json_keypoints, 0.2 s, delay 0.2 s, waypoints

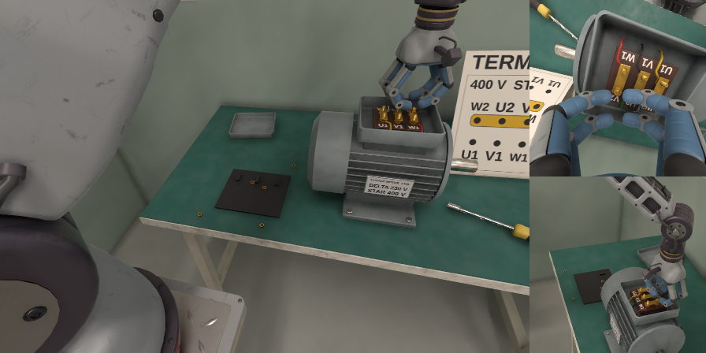R 803 -349 230, -1 0 -100, -33 95 0, 13, tips 18 -15 131, 18 14 130, -18 14 131, -18 -14 130. Base. Camera 225 -214 535, 70 23 -68, 25 -96 -7
{"arm": {"points": [804.1, -348.8, 350.2, 808.6, -364.8, 230.3, 797.8, -333.7, 230.2], "thumb": [18.2, -14.9, 130.5], "index": [18.4, 14.1, 130.4], "middle": [-18.4, 13.9, 130.7], "ring": [-18.4, -13.9, 130.3]}, "base": [0.0, 0.0, 0.000]}

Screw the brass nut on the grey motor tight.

{"arm": {"points": [799.9, -343.6, 346.8, 809.5, -357.2, 226.8, 788.4, -331.2, 226.8], "thumb": [18.1, -14.7, 130.5], "index": [18.4, 13.5, 130.3], "middle": [-18.4, 13.5, 130.3], "ring": [-18.4, -13.6, 130.0]}, "base": [-0.7, 0.0, 0.000]}
